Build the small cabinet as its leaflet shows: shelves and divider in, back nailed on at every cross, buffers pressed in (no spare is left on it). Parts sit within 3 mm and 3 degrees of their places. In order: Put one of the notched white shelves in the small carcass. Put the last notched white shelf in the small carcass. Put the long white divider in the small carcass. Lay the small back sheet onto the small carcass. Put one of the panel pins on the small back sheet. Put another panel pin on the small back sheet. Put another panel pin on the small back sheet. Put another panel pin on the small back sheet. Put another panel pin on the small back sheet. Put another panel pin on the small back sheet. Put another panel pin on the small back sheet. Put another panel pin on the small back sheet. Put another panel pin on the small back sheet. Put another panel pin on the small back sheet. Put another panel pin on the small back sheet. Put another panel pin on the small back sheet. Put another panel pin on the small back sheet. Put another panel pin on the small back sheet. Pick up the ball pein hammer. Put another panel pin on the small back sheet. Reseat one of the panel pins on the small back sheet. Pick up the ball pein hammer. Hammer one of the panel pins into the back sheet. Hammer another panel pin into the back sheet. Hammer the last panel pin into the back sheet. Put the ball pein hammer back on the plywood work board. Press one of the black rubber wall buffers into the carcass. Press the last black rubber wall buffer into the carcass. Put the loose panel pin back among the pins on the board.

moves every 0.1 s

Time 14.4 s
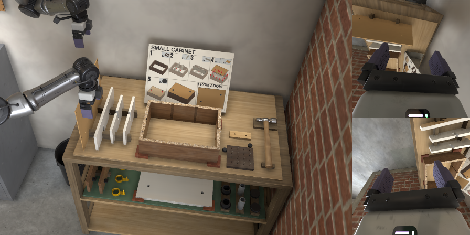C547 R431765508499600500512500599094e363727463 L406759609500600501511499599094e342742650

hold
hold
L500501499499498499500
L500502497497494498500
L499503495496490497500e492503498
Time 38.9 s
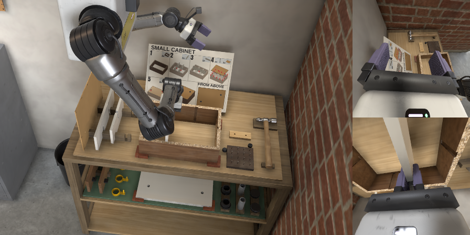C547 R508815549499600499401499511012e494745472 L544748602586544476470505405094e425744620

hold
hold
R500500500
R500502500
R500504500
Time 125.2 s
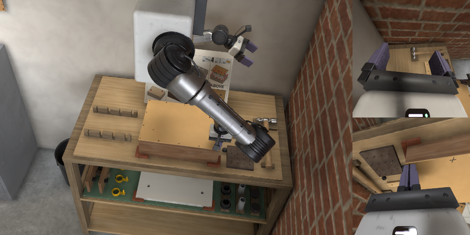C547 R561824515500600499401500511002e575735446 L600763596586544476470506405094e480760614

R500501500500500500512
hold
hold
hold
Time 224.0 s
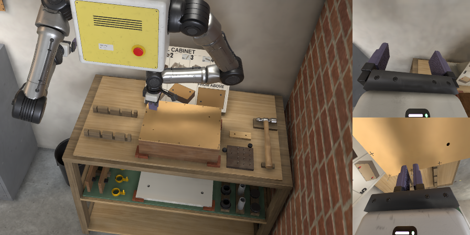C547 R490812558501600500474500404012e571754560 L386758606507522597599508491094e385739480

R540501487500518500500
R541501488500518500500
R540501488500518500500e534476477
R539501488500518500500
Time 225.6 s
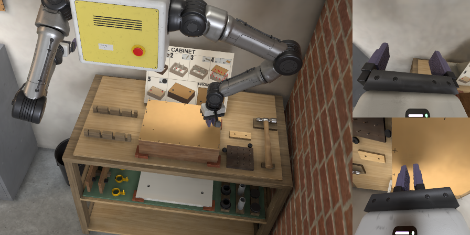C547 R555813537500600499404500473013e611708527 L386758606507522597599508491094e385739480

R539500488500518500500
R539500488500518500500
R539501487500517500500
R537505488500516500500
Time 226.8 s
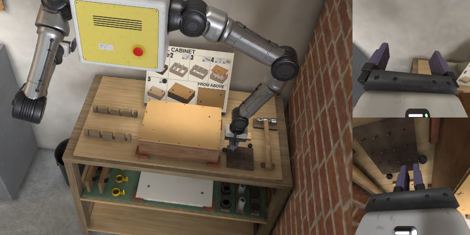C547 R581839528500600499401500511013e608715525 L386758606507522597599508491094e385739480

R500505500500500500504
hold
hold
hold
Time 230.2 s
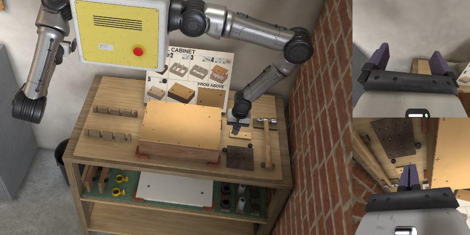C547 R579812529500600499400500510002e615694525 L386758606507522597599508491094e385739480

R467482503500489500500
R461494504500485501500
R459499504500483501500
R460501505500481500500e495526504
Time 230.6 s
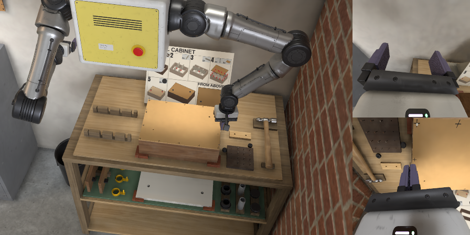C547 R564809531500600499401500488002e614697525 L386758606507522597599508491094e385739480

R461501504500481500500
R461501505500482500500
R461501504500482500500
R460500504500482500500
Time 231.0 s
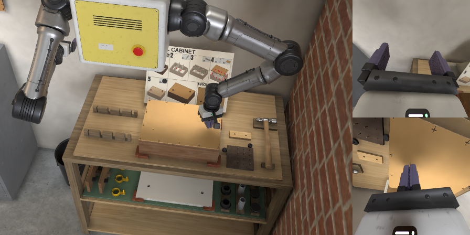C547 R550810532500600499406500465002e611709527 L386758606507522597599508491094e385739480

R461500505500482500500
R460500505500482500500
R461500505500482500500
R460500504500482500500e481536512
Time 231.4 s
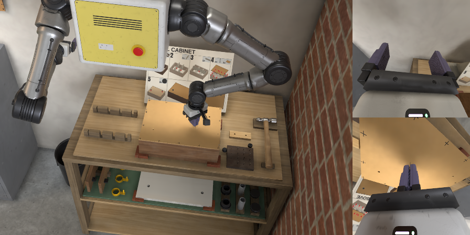C547 R533809534501600499418500443002e605723529 L386758606507522597599508492094e385739480

R460500504500481500500
R460501505500481500500
R461500505500482500500
R461500505500482500500
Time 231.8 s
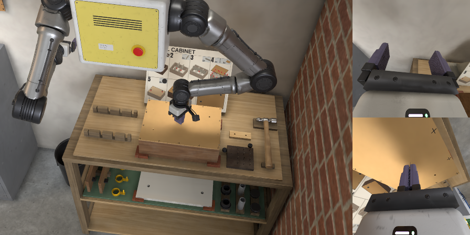C547 R515809537501600500439500421002e595738534 L386758606507522597599508492094e385739480

R461500505500482500500
R460500505500482500500e468531518
R461499504500482500500
R461499504500482500500
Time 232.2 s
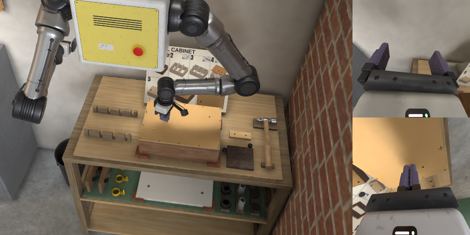C547 R499809538501600500461500408002e582750541 L386758606507522597599508492094e385739480

R461500504500482500500
R460500504500482500500
R461502505500482500500e461520522
R460508505500487501500
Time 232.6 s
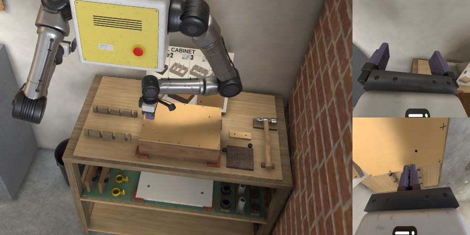C547 R485810540501600500483500402002e567760549 L386758606507522597599508492094e385739480

R462516505500493500500
R473520502
R487519501500499500500
R498512500
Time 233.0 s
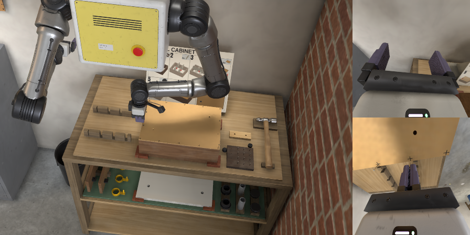C547 R474818541501600500489500401002e555765551 L386758606507522597599508492094e385739480

R500505500
hold
hold
hold
R500502500
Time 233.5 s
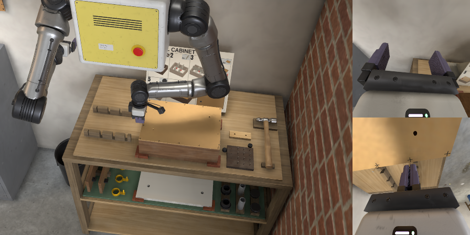C547 R474818541501600500489500401002e555765551 L386758606507522597599508491094e385739480

R500503500
R500504500
R500504500
hold
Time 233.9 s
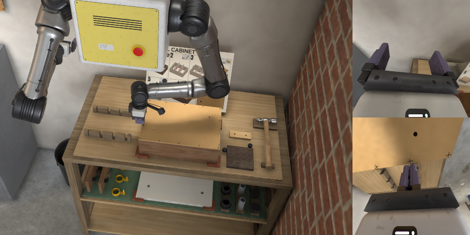C547 R474820541501600500489500401002e555765551 L386758606507522597599508491094e385739480

hold
hold
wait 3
R500501500
R500502500
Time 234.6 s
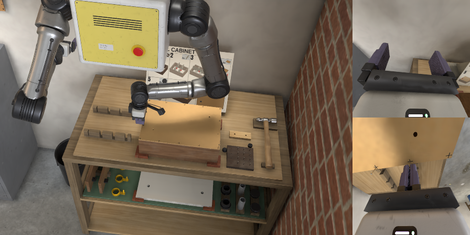C547 R474820541501600500489500401002e555765551 L386758606507522597599508491094e385739480

R501502500
R501502500
R501502500
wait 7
R501503500
hold
R500504500
R501506500
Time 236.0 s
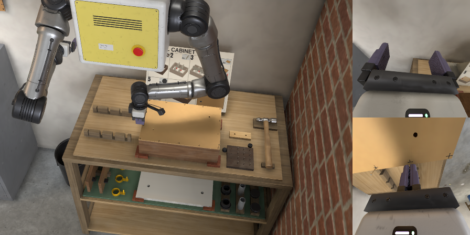C547 R474820541501600500489500401002e555765551 L386758606507522597599508491094e385739480

R501507500
R501508500
hold
R502508500
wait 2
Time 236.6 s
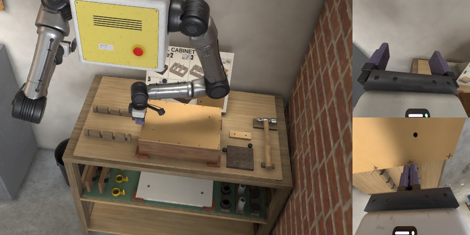C547 R474820541501600500489500401002e555765551 L386758606507522597599508491094e385739480

hold
hold
hold
hold
hold
hold
R502509500
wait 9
R501509500
hold
hold
R501509500
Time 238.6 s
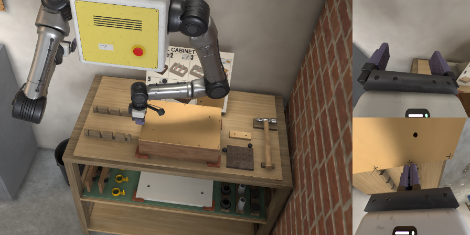C547 R474821541501600500489500401002e554765551 L386758606507522597599508491094e385739480

hold
R501509500
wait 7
R501506500
R500504500
R500502500
R500500500
hold
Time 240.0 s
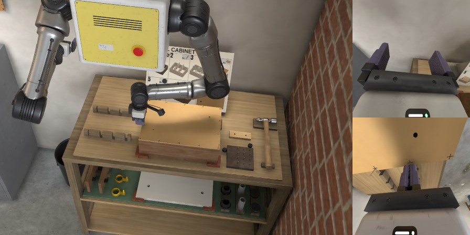C547 R474821541501600500489500401002e555765550 L386758606507522597599508491094e385739480

hold
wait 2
R500500499500500500515
R500500499500500500510
hold
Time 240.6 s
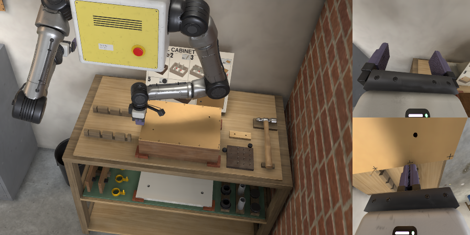C547 R474821541501600500489500401003e555765550 L386758606507522597599508491094e385739480

hold
hold
hold
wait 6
R500489500e501499505
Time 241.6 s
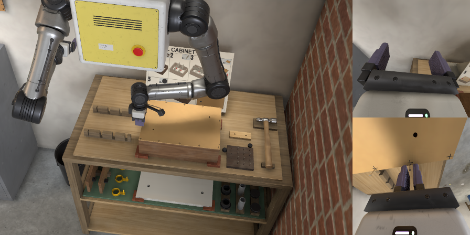C547 R474821541501600500489500401012e555765550 L386758606507522597599508491094e385739480

R503479499
R517477496
R534484491
R546492488
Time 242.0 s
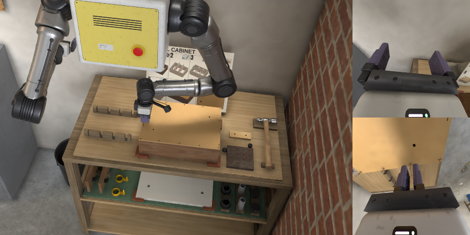C547 R480813539501600500489500401012e561762550 L386758606507522597599508491094e385739480

R549497487
R549500486
R549501486e544470490
R550501486
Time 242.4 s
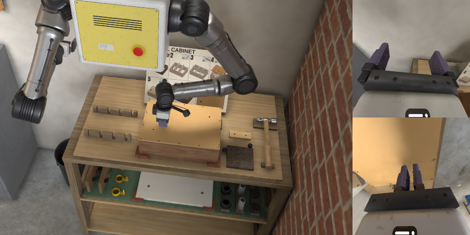C547 R502812533501600500489500401012e580752545 L386758606507522597599508491094e385739480

R549500488
R549500486
R549500486
R549500486
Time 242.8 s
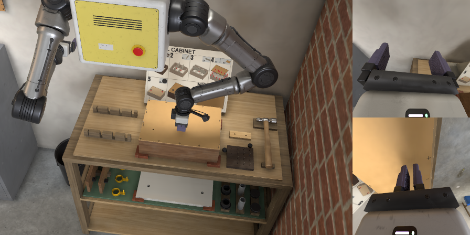C547 R522812527501600500489500401012e596737539 L386758606507522597599508491094e385738480

R549500487500500500504e529459489
R549500487
R549500487
R550500486
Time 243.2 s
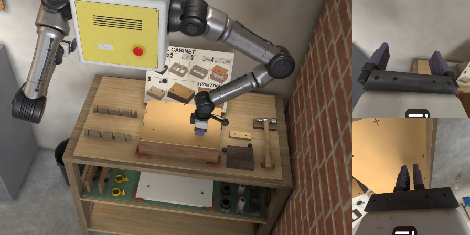C547 R540812522501600500489500401013e607720534 L386758606507522597599508491094e385738480

R549500486499500500504
R549500487500500500497
R549500486
R550499486
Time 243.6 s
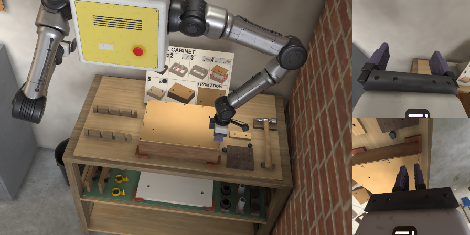C547 R560812516501600500489500401017e612704528 L386758606507522597599508491094e385738480

R549500487500500500507
R546504487
R541511488
R527526492
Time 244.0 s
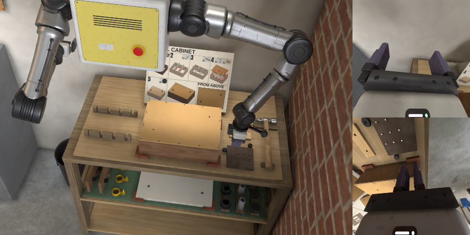C547 R581815510500600500489500401014e614696526 L386758606507522597599508491094e385738480

R515541496e493534508
R504550499
R501549501
R500539499
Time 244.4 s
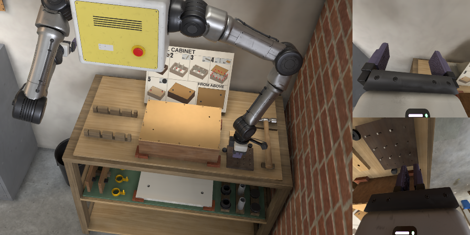C547 R583835510500600500489500401014e610711528 L386758606507522597599508491094e385739480

R500528500
R500514500
hold
hold
hold
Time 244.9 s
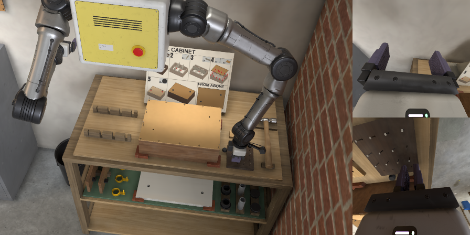C547 R583840510501600500489500401014e607718529 L386758606507522597599508491094e385739480

hold
R500505501500500500503
R501511501500500500497
R500515501
R500515501500500500496
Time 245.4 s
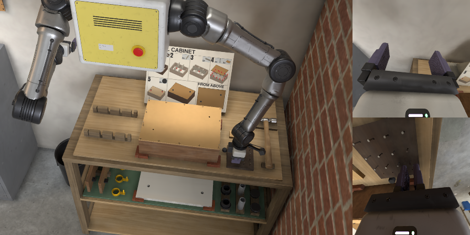C547 R583843510501600500489500401016e606721529 L386758606507522597599508491094e385739480

R500512500
R500509500
R500505500
hold
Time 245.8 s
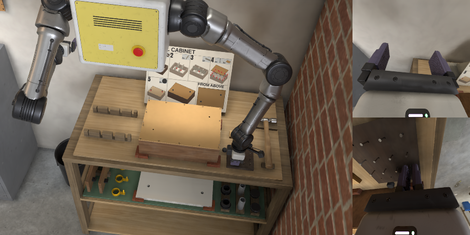C547 R583847510501600500489500401009e604724529 L386758606507522597599508491094e385739480

R500501500
R500501500500500500491
hold
hold
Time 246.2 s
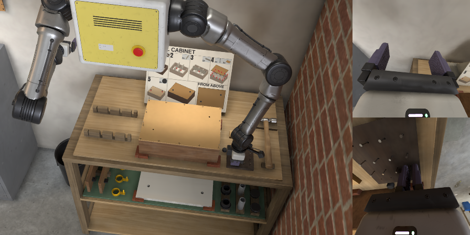C547 R583848510501600500489500401009e604725529 L386758606507522597599508491094e385739480

hold
hold
hold
hold
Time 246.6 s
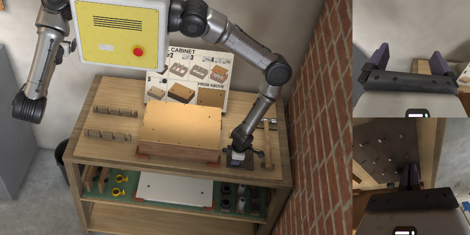C547 R583848510501600500489500401002e604725529 L386758606507522597599508491094e385739480

hold
R500488500
R500476500
R502463500
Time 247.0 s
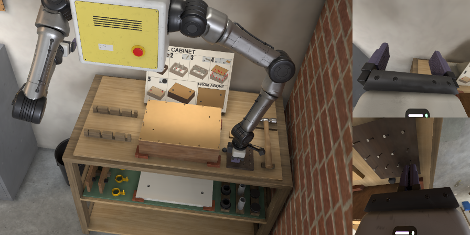C547 R583843510501600500489500401002e606721529 L386758606507522597599508491094e385739480

R501456500
R500451500
R499451500
R495452500
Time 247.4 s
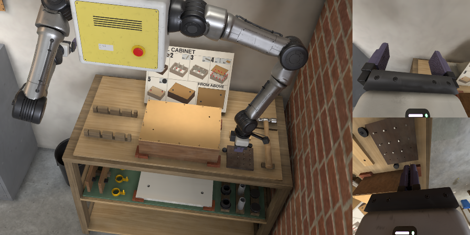C547 R583822510501600500489500401002e613704527 L386758606507522597599508491094e385739480

R489456501
R476468502
R464480503
R454492503e497517506
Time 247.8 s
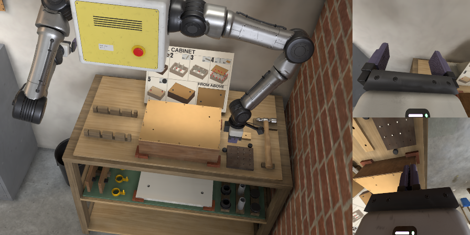C547 R572810511501600500489500401002e615694525 L386758606507522597599508491094e385739480

R451498504
R451501505
R451501504
R452500504
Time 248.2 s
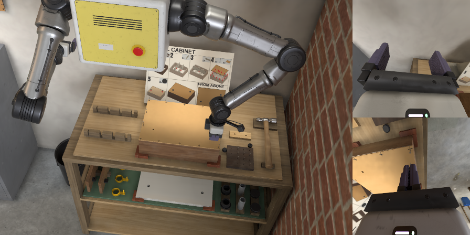C547 R552810513501600500489500401002e612707528 L386758606507522597599508491094e385738480

R451500505
R450500505e482543511
R450500505
R450500505
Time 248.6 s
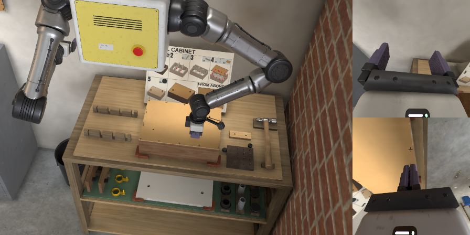C547 R535810515501600500489500401002e605724532 L386758606507522597599508492094e385739480

R450500504
R450500504
R450500505e464543507
R450500504
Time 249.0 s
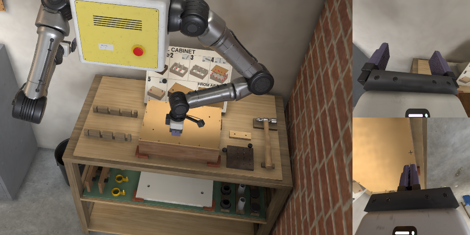C547 R512810517501600500489500401002e592742534 L386758606507522597599508492094e385739480

R451500505
R451500504
R450500504e455533504
R450500505
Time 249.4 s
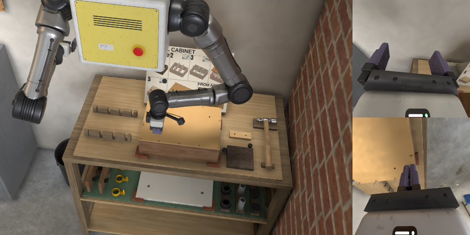C547 R491810519501600500489500401002e574756535 L386758606507522597599508492094e385739480

R450501505
R453508503
R458516502
R474520503
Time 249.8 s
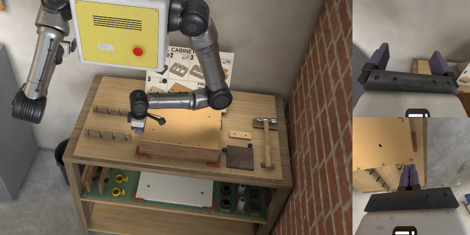C547 R473814521501600500489500401002e556766536 L386758606507522597599508492094e385739480

R489519501e488504504
R499512500
hold
hold
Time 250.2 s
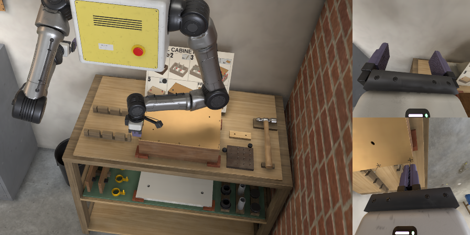C547 R472818521501600500489500401002e552767537 L386758606507522597599508491094e385739480

hold
hold
R500503500
R500506500
R500507500
